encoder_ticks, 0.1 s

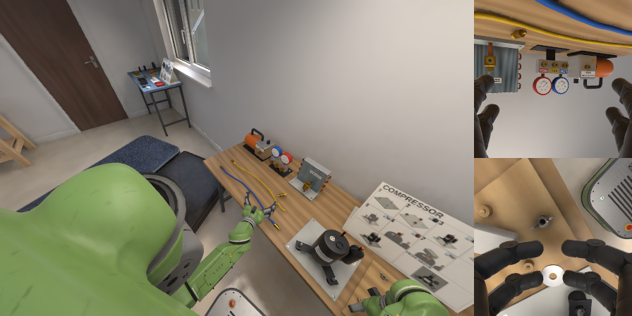R joints 14 -31 53 80 129 131 -17, 379 -287 54, -4 -5 -100, -70 72 -1, 16, tips 18 -16 130, 18 16 130, -18 17 132, -18 -18 132. L joints -8 -38 23 102 -43 -27 -30, 503 215 123, 93 17 -31, -18 98 -1, 126, tips 18 71 147, 18 -71 147, -18 -71 147, -18 71 146. Torso joints 779. Base. Camera 96 51 825, 57 44 -69, 61 -79 0
2209,1699,2651,2963,3516,3539,1857,16,18,-16,130,18,16,130,-18,17,132,-18,-18,132,1959,1610,2315,3203,1564,1745,1708,126,18,71,147,18,-71,147,-18,-71,147,-18,71,146,779,0,0,2048

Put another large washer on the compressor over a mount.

2112,1720,2653,2957,3520,3562,1938,16,18,-16,130,18,16,131,-18,13,131,-18,-13,129,1960,1607,2320,3205,1572,1743,1700,125,18,71,147,18,-71,147,-18,-71,147,-18,71,146,777,0,0,2048
